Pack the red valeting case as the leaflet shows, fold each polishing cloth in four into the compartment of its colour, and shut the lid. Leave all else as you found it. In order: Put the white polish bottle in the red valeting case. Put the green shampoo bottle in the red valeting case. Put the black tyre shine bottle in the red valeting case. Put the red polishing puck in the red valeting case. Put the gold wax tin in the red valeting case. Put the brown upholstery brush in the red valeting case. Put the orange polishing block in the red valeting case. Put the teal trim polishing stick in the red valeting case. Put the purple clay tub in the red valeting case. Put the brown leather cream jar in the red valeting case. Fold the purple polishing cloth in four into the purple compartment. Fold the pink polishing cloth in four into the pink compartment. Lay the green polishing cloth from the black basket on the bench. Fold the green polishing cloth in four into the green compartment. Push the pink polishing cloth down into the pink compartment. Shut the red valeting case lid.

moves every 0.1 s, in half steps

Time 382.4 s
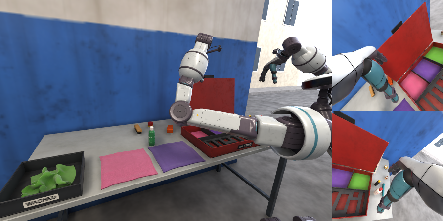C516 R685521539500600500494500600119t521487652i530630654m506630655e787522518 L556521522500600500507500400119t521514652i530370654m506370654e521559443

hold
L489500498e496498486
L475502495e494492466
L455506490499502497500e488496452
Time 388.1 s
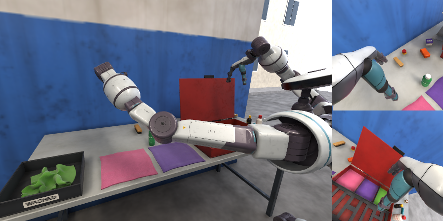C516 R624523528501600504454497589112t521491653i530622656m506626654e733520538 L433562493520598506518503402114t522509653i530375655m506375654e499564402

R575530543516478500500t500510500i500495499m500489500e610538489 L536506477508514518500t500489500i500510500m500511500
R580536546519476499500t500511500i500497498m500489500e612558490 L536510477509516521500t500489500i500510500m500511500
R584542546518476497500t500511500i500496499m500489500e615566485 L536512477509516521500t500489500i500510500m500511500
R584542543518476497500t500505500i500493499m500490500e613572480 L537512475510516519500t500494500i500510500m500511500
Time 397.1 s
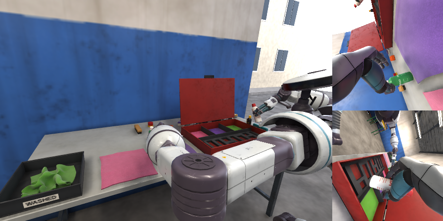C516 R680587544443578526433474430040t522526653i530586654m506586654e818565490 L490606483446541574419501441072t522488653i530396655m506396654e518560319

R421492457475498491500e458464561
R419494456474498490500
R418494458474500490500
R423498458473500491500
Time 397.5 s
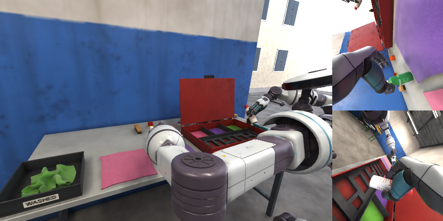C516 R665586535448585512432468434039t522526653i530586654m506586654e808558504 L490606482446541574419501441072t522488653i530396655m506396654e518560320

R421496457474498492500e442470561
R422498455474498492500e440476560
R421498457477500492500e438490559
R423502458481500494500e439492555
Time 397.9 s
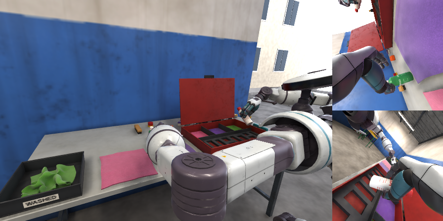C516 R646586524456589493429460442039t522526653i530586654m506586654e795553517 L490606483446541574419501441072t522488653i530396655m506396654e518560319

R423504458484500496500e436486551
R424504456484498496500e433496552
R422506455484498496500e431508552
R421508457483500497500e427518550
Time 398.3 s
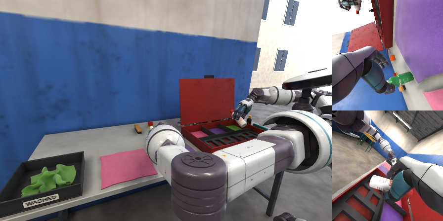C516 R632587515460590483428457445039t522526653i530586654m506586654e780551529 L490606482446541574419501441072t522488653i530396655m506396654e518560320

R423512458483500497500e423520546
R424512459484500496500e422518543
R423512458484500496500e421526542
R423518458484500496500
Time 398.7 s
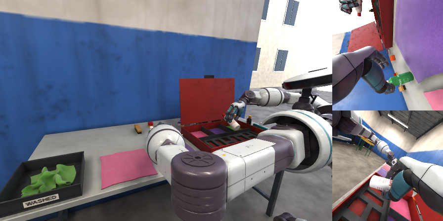C516 R614590505464589471426454451039t522526653i530586654m506586654e763555538 L490606483446541574419501441072t522488653i530396655m506396654e518560320

R423522461484500496500
R422516462484500496500e416532530
R425522462482500495500
R426526464482500495500
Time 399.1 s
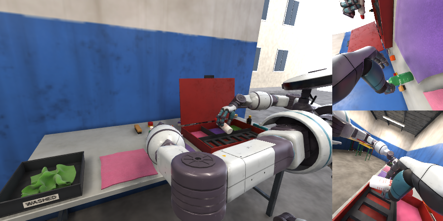C516 R597594496469586459424452457039t522526653i530586654m506586654e744561545 L490606483446541574419501441072t522488653i530396655m506396654e518560319

R426534464481500494500
R427536467481500494500e419560513
R437544473484500496500e431562509
R449552480489502498500e447552504
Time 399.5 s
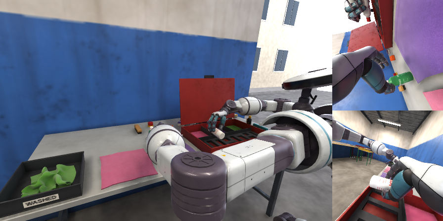C516 R582602488474581448421451462039t522526653i530586654m506586654e726572548 L490606483446541574419501441072t522488653i530396655m506396654e518560320

R464552486493502500500e462542501
R475546491496500500500
R486536492497500498500
R490526497
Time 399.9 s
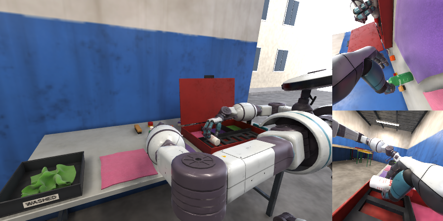C516 R577611486475579445421450465039t522526653i530586654m506586654e720580548 L490606483446541574419501441072t522488653i530396655m506396654e518560319

R494514499
hold
hold
hold
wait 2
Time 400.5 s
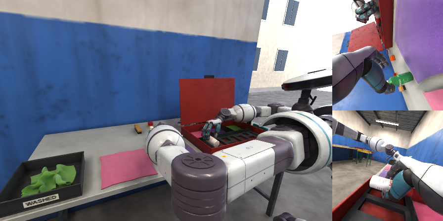C516 R576614485475579444421450465039t522526653i530586654m506586654e719581548 L490606483446541574419501441072t522488653i530396655m506396654e518560319

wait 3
R501500498
R502504497
R502508497497500501500
R499510497
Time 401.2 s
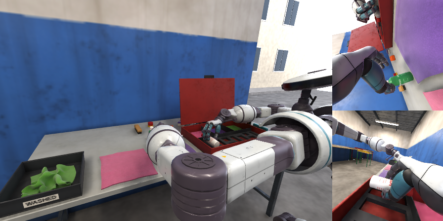C516 R576615485474578444421450466039t522526653i530586654m506586654e719582548 L490606482446541574419501441072t522488653i530396655m506396654e518560319

R499512497
R499512497
R501512498498498499500
R501510498
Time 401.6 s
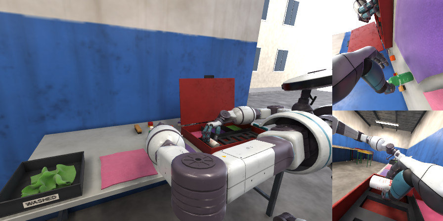C516 R576617484475578443421449466039t522526653i530586654m506586654e719585548 L490606483446541574419501441072t522488653i530396655m506396654e518560319

R500510500
R498510499e500498500
R498508499
R500506500
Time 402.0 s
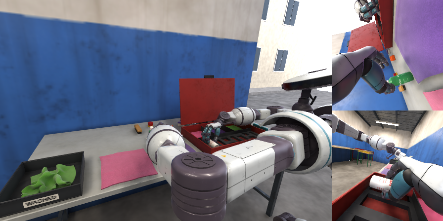C516 R576620484475578443421449465039t522526653i530586654m506586654e718586548 L490606482446541574419501441072t522488653i530396655m506396654e518560319

hold
hold
R500500500
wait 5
Rt500510498i500494499m500497499
Rt500501500i500499500m500499500
Rt500499500i500501500m500501500
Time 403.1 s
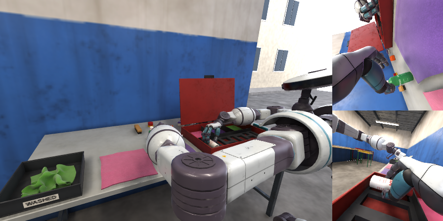C516 R576620484475578443421450465041t522526653i530588655m506587655e718586548 L490606482446541574419501441072t522488653i530396655m506396654e518560319

hold
Rt500498500i500501500m500501500
hold
Rt500494500i500504500m500504500
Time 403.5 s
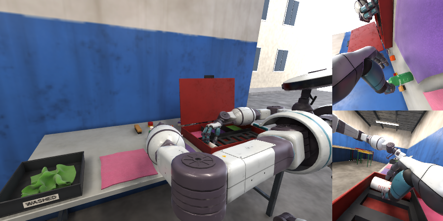C516 R576620484475578443421450465043t522526653i530589655m506588655e718586548 L490606482446541574419501441072t522488653i530396655m506396654e518560320

Rt499492500i500506500m500507499
Rt499492500i500505500
Rt499492500
Rt499492500m500501500
hold
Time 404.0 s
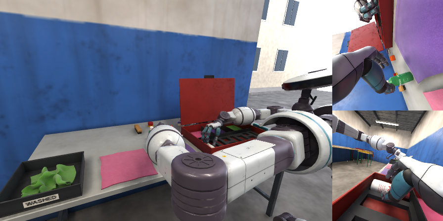C516 R576619484475578443421450465053t522522653i530595655m506595654e718586548 L490606482446541574419501441072t522488653i530396655m506396654e518560319

Rt498492501
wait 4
Rt498492500
Rt497491500
hold
hold
R502488501
R503470502
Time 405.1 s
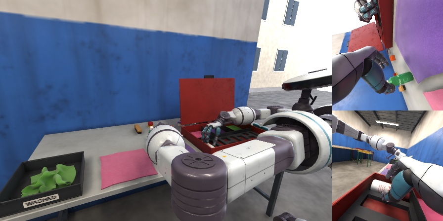C516 R576618484475578443421450465057t521517653i530595655m506595654e719585548 L490606482446541574419501441072t522488653i530396655m506396654e518560319

R510448506502500501500t499497500e514466503
R522434510505500503500t501505500e525452505
R539428520509500505500t502507500e545448503
R556434532511500504500t502507500e564454497
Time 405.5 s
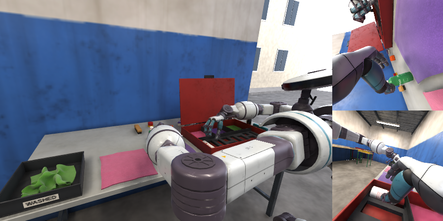C516 R579608486474579445422449464058t520516653i530595655m506595654e724576549 L490606483447541574419501441072t522488653i530396655m506396654e518560319

R569444540511500504500e576462493
R576458544513500505500e585472489
R580472546519500506500e591478483
R583478545525500509500e595478476
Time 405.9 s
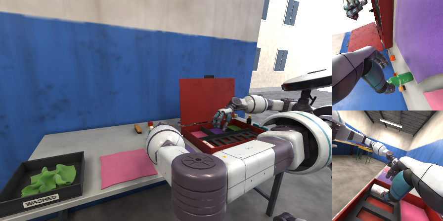C516 R596596496469584455424450459053t521521653i530595655m506595654e742569546 L490606483447541574419501441072t522488653i530396655m506396654e518560319

R585484544526500508500e597482472
R588490544526500508500e597488468
R586490543526500508500e595492462
R586488543525500509500e594492457
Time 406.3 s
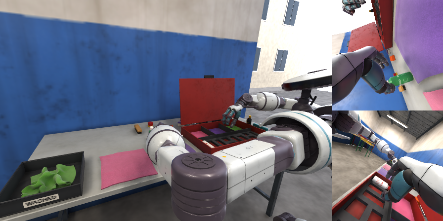C516 R614594506463589472427454450053t521521653i530595655m506595654e763567539 L490606483447541574419501441072t522488653i530396655m506396654e518560319

R586490543525500509500e591496453
R586494543526500508500e591500451
R585492544526502508500e586500446
R588494544524502507500e585502440
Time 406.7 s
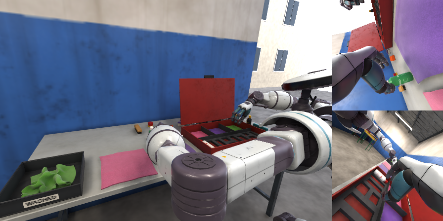C516 R632592516456589489429458443053t521521653i530595655m506595654e783566528 L490606482447541574419501441072t522488653i530396655m506396654e518560319

R588496544523500508500e582500437
R586498543525500509500
R584500546526500508500
R584500546526500508500
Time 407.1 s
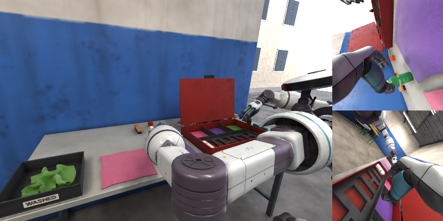C516 R650591526450586506432465436053t521521653i530595655m506595654e800567514 L490606482447541574419501441072t522488653i530396655m506396654e518561319

R583500548526502508500e564496428
R582500550526502508500e561492426
R583502552527502509500
R581510556529502510500
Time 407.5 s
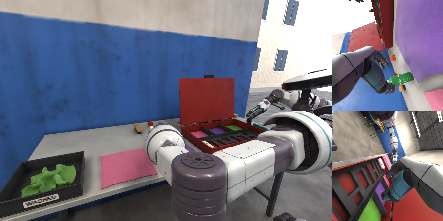C516 R667591537444580522433473431053t521521653i530595655m506595654e813567498 L490606482446541574419501441072t522488653i530396655m506396654e518560319

R578518556529502510500
R573522558529500510500
R571528561529502510500
R568534562528502511500
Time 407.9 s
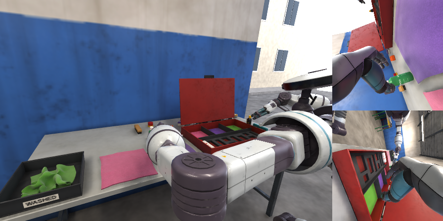C516 R683595550438568539435483426053t521521653i530595655m506595654e821566484 L490606482447541574419501441072t522488653i530396655m506396654e518560319

R565538563526502510500
R562540561527502509500
R557540558526502508500
R552538555526502508500
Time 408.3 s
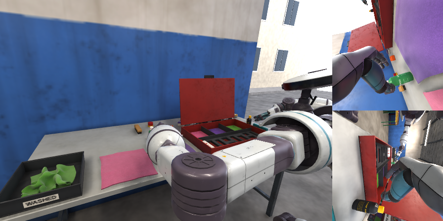C516 R696602563434554551435492424053t521521653i530595655m506595654e824565477 L490606483447541574419501441072t522488653i530396655m506396654e518560319

R544534548521502507500
R535530539518502505500
R527524529512502503500
R518516522508502502500
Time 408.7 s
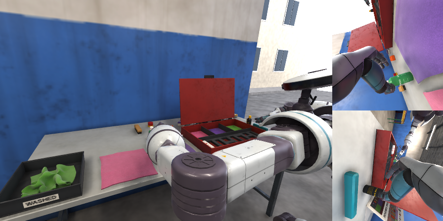C516 R704608572432544558435499424053t521521653i530595655m506595654e825565476 L490606483446541574419501441072t522488653i530396655m506396654e518560319

R509508512
R502504504502500501500
hold
hold
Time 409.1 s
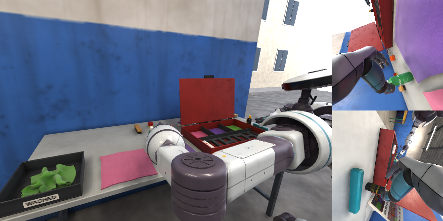C516 R705609574431542559435500424053t521521653i530595655m506595654e825565476 L490606483446541574419501441072t522488653i530396655m506396654e518560320

R493508505t500498500i500502500m500502500 L495510509
R485516510t500496500i500504500m500503500 L488520516
R478524518 L482528524
R475526520t500498500i500502500 L479530529
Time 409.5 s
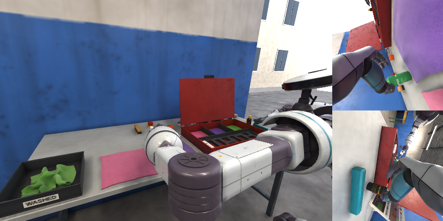C516 R703612576431542559435500424059t521518653i530598655m505598654e823566479 L488609485446541574419501441072t522488653i530396655m506396654e516562323

R474526522 L478532531
R474524522 L478528531
R476522521 L478526531499498502500
R477518519 L479524529
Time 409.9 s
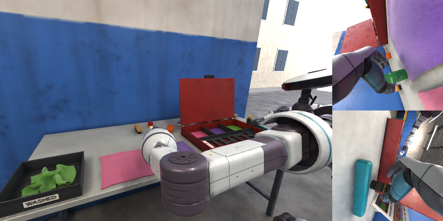C516 R697617580431542559435500424060t521518653i530598655m505598654e820569486 L483616492446541574419500441072t522488653i530396655m506396654e512565330

R480514519 L481520526
R482512515 L484514521
R488508509 L488508516
R492506507 L491506511
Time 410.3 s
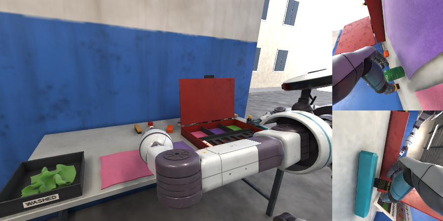C516 R693620584431542559435500424060t521518653i530598655m505598654e818570490 L480619497446541574419500441072t522488653i530396655m506396654e509567335

hold
hold
hold
Rt500503500i500498500m500499500 Lt500498500i500501500m500502500
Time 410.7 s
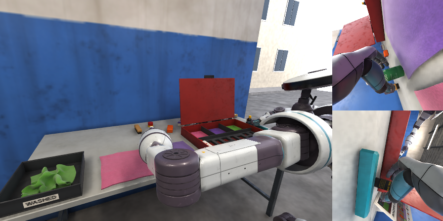C516 R693620584431542559435500424060t521518653i530598655m505598654e817571491 L479619498446541573420500441072t522488653i530396655m506396654e509567336

Rt500506500i500495500m500495500 Lt500495500i500504500m500505500
Ri500495500
Rt500505500i500495500m500496500 Lt500495500i500505500m500505500
Rt500504500i500494500m500496500 Lt500496500i500505500m500505500
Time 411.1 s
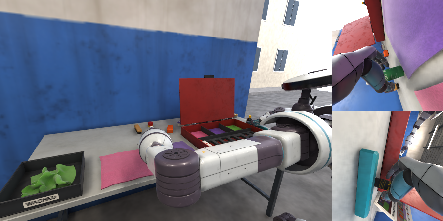C516 R693620584431542559435500424049t521523653i530593655m506593654e817571491 L479619498446541573420500441063t522483653i530400655m506401655e509567336

Rt500504500m500496501 Lt500496500i500505500m500505500
Rt500504500i500494500m500496500 Lt500497500i500505500m500505500
Rt500504500i500494500m500495500 Lt499496500i500505500m500505500
Rt500504500i500494500m500495500 Li500506500m500505500
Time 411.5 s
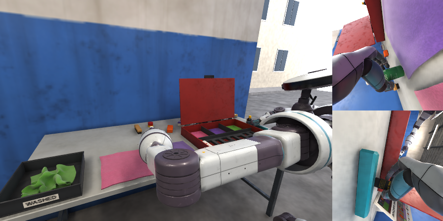C516 R693620584431542559435500424039t522528653i530586655m506589654e817571491 L479619498446541573420500441052t522479653i530406655m506407655e509567336

Rt500504500i500494500m500495500 Lt500496500i500506500m500505500
Rt500504500i500494500m500495500 Lt500496500i500506500m500505500
Rt499500500i500499500m500495500 Lt500496500i500506500m500505500
Rm500495500 Lt500496500i500506500m500505500
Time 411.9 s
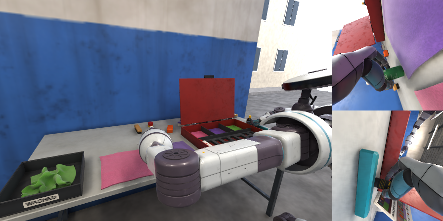C516 R693620584431542559435500424032t522529654i530582655m506583655e817571491 L479619498446541573420500441041t521475653i530413655m506413654e509567336

Rt500502499i500496499m501500500 Lt500496500i500506500m500505500
Rt501509498i500493498m500500499 Lt500501500i500501500m500505500
Rt501514497i500490498m500498499 Lt500497499i500504499m500501499
Rt501517496i500489497m500496498 Lt501490498i500506498m500501499
